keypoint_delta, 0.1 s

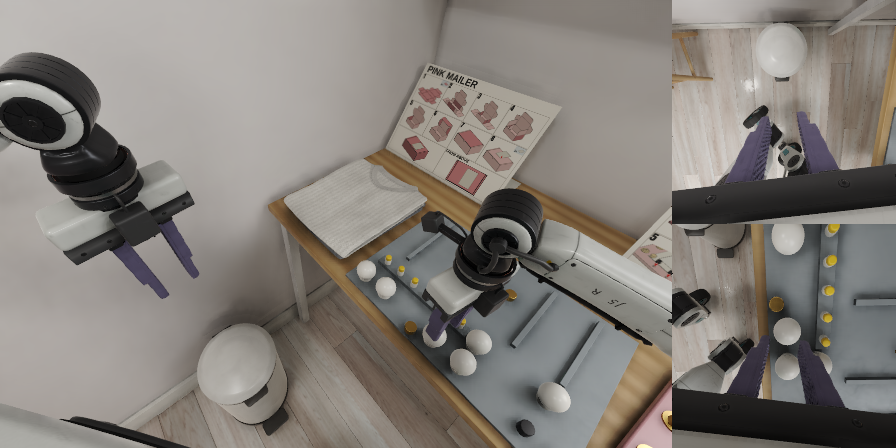R 190 490 219, 0 100 -1, 87 0 49, 38. L -236 361 233, 0 100 0, 69 0 72, 36. Base. Camera 584, 0 73 69, 100 0 0

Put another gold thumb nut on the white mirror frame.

R483500512503500494493500509 L500500500 B500500500
